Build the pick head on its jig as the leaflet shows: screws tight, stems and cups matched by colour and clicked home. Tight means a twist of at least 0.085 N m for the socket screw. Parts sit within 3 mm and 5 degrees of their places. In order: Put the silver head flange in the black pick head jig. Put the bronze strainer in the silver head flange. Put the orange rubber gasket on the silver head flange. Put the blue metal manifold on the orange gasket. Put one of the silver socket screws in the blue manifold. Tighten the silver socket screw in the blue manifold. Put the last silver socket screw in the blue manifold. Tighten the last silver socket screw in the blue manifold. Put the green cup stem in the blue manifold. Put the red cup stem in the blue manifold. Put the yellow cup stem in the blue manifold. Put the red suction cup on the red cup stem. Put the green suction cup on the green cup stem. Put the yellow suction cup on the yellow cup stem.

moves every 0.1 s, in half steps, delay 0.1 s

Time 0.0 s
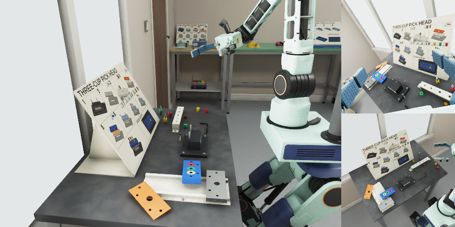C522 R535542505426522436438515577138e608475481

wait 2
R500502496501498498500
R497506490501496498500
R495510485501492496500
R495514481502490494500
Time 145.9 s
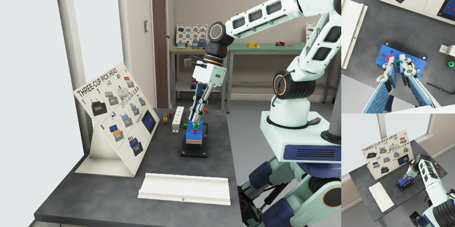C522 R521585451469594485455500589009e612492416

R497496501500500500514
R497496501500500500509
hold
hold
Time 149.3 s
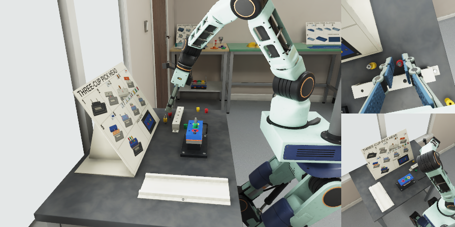C522 R499602520466594505515501599022e559494448

R500500500500500500478
hold
hold
hold
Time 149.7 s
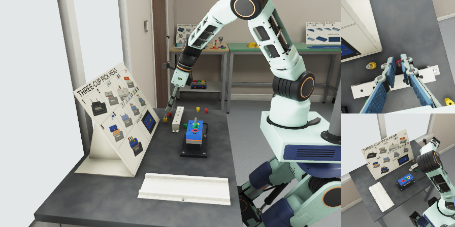C522 R499602520466594505515501599010e559494448

hold
hold
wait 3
R500494500
R500486500e502500490
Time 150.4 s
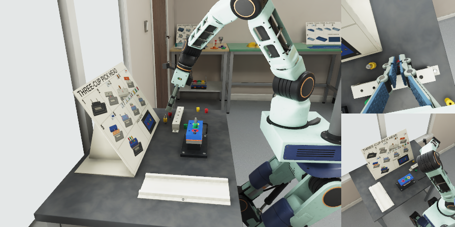C522 R499602520466594505515501599009e559494448

R500472500
R498460499
R500460500
R500468500
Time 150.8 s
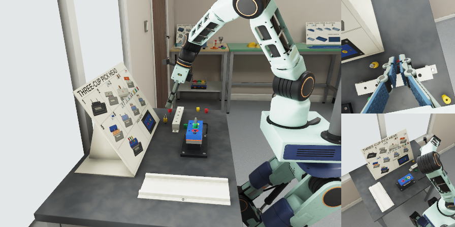C522 R499597520466594505515501599009e561493447

R500484500
hold
hold
hold
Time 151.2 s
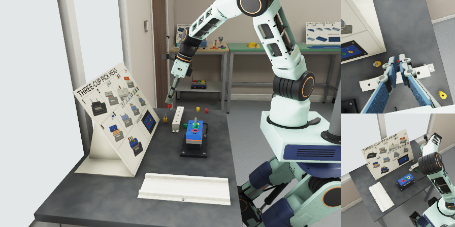C522 R499592520466594505515501599009e563492446

R501472492500498500500
R504442484501494498500
R509420471501490498500
R511412461501488498500e552482473
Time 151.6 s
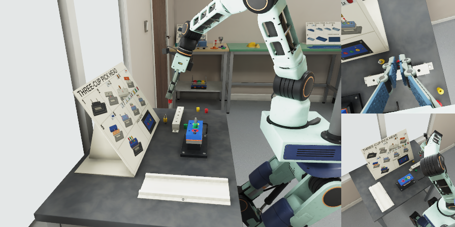C522 R500584517466594504513500599009e567490445

R517414442499482497500e558484469
R522430425499476497500
R526456409499472497500
R530478400497468497500
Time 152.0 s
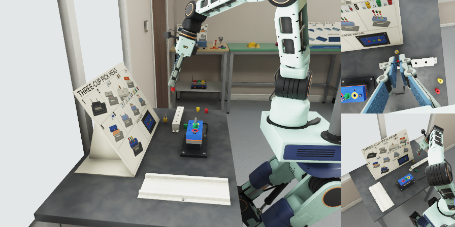C522 R503567504466594500498499600009e580486438

R531494396497466497500
R532500394496466499500
R533502392498466499500
R533502392498464499500
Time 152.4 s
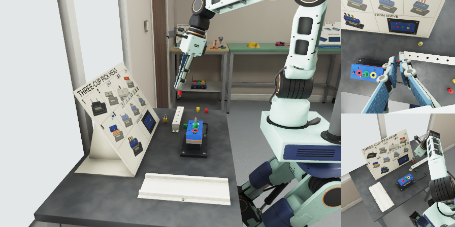C522 R510565481468594491474500597009e593486428

R530502394497466501500
R530504394497466501500
R531514396497466503500
R527528405497470503500
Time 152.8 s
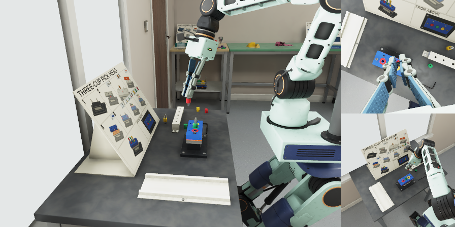C522 R516566458470594483450500587009e606490419

R521544433497478501500
R512556460497486501500
R505554483
R501542496
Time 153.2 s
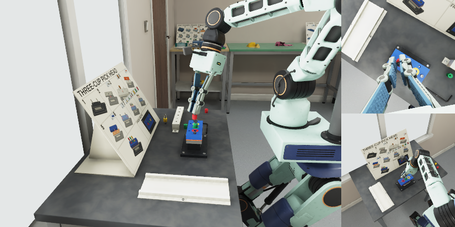C522 R520576445472593477438501579009e613492416

R502526501
hold
hold
hold
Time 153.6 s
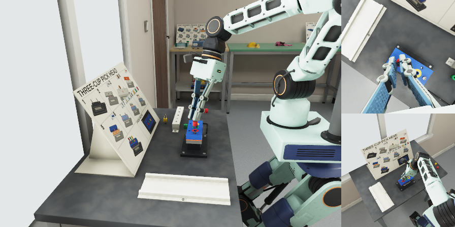C522 R520581445472593477439501579009e612492416

R500504500
R500508500
R500510500
R500510500
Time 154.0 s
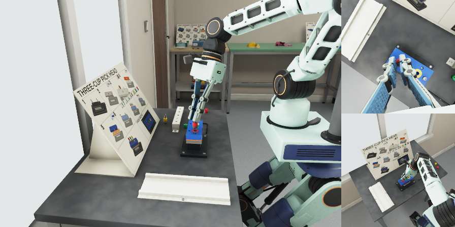C522 R520582445472593477438501579009e612492416

R500508500
R500508500
R500506500
hold
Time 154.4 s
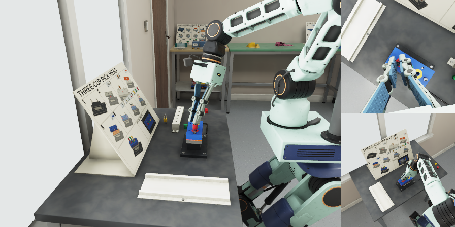C522 R520584445472593477438501579009e611492416

hold
R500506500
R500512500
R500514500
R500512500
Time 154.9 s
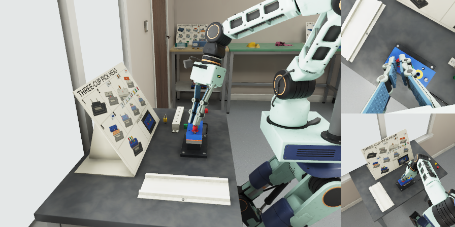C522 R520585445472593477438501579009e610492416

hold
hold
R500500500
R500488500
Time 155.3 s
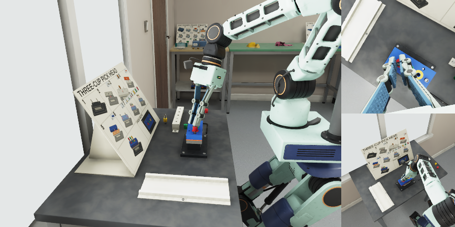C522 R520585445471593477439501579009e610492416

R500478500
R500472500
R500480500
hold
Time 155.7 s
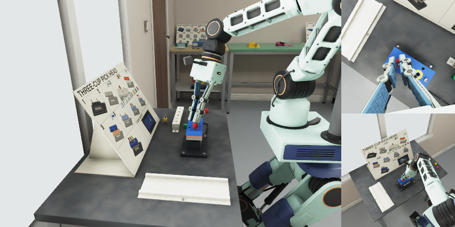C522 R520582445472593477439501579009e611492416

R500492500
hold
hold
hold
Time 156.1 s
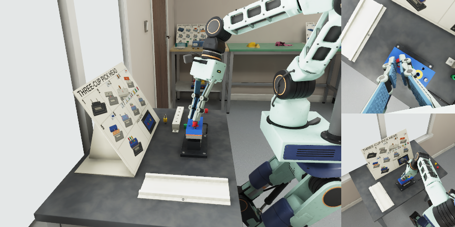C522 R520581445472593477439501579009e612492416

R501502498
R499508497
R499510497
R501510498
hold
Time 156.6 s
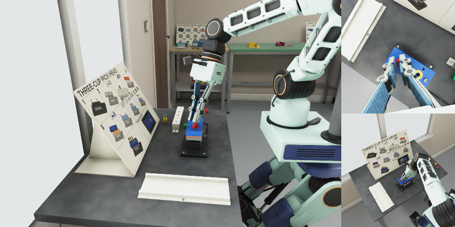C522 R520582445472593478439500579009e611492416

hold
hold
R500504500
R500510500
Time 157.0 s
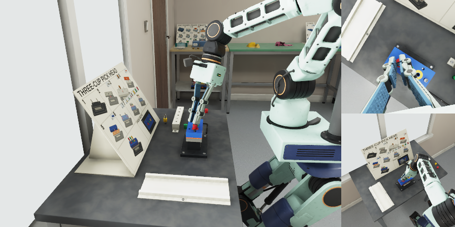C522 R520584445472593478439500579009e611492416

R500514500
R501512498
R500510500
hold
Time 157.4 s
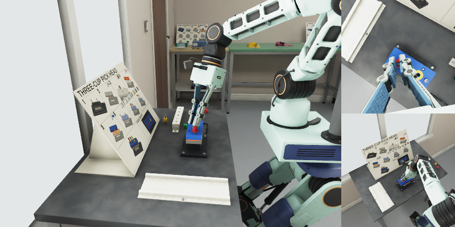C522 R520585445471593477439501579009e610492416

hold
R500498500
R500486500
R500474500
R500470500
R500480500
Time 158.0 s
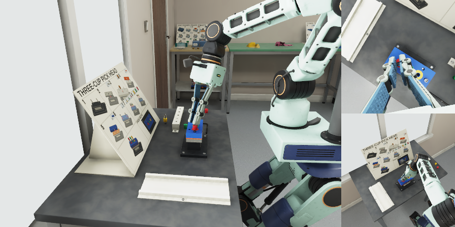C522 R520583445472593477439501579009e611493416

hold
hold
R501500498
R500504496
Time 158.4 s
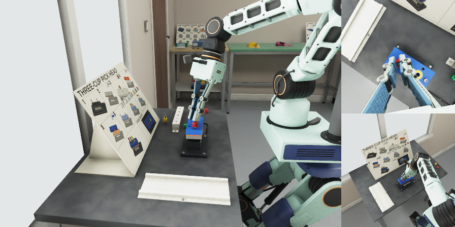C522 R520581445472593477439501579009e611493415

R500506496
R499506497
R501504498
hold
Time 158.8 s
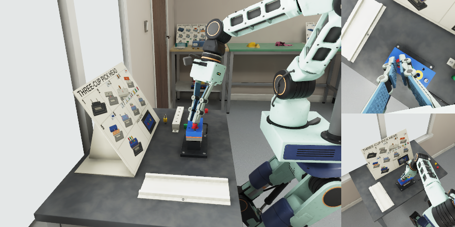C522 R520583445472593478439500579009e611493415

hold
R501496498
R499494497
R499492497
R497494497
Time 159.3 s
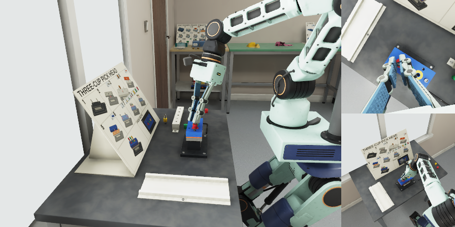C522 R520583445472593478439500579009e611493415

R499500497
R500504496
hold
hold
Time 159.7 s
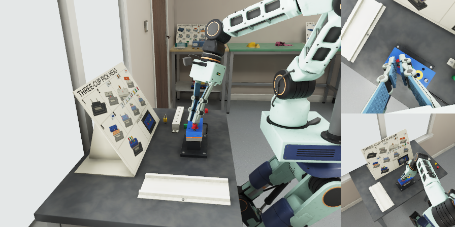C522 R520583445472593478439500579009e611493415

R499500497
hold
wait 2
R499494497
R499490497
